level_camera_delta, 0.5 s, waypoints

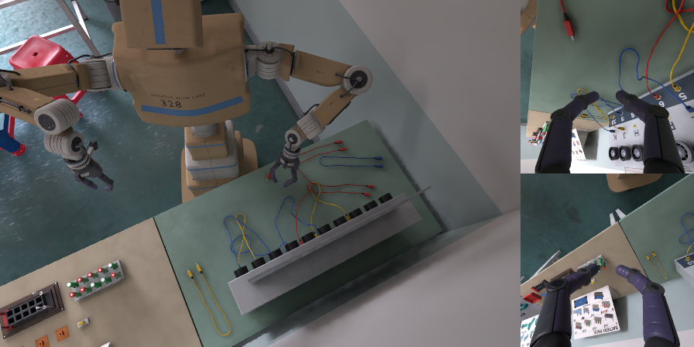R -503 968 308, -3 98 -20, 99 0 -15, 25, tips 0 -21 146, 0 21 146. L 91 1206 407, -20 87 -45, 91 -1 -42, 24, tips 0 21 146, 0 -20 147. Base. Camera 2144, 1 94 35, 100 -1 0

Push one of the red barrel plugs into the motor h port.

R500500500500500500501t500499500 L470572578500542501499t500499500i500501499 B500500500
